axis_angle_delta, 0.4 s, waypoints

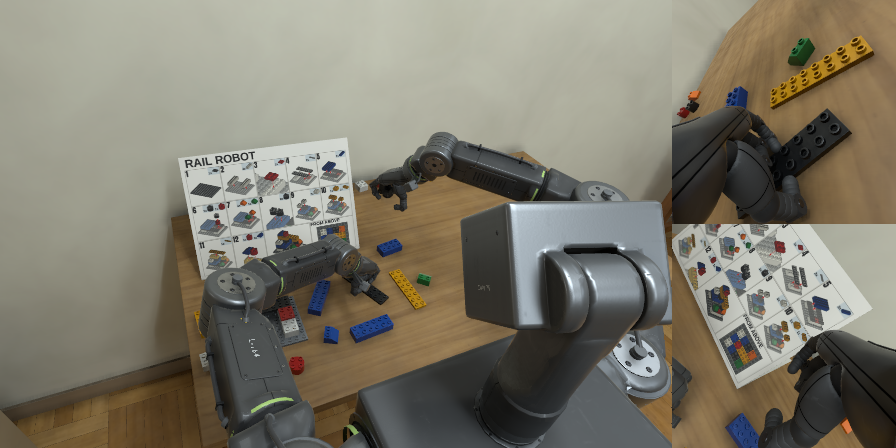R 621 -179 192, 0 0 -100, 91 42 0, 26, tips 13 13 91, 13 66 91, 5 37 62, -8 34 55, -18 33 50. L 550 -104 -3, 0 0 -100, -42 91 0, 16, tips 14 -20 90, 14 -60 90, 5 -37 59, -8 -34 53, -17 -33 47. Base. Camera -58 247 789, 70 -31 -64, -37 -93 4

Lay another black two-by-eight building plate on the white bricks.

right position: 0.0 0.0 0.0; gripper: 2.5; thumb: -0.1 -0.1 0.0; index: 0.0 0.0 0.0; middle: 0.0 0.0 0.0; ring: 0.0 0.0 -0.1; little: 0.0 0.0 0.0
left position: 0.0 0.0 2.0; rotation: 0.72 0.60 0.35 0.1; gripper: 0.1; thumb: 0.2 -1.8 -0.7; index: 0.3 1.9 -0.8; middle: 0.0 0.0 -0.3; ring: 0.0 0.0 -0.3; little: 0.0 0.0 -0.2
base: 0.0 0.0 0.0
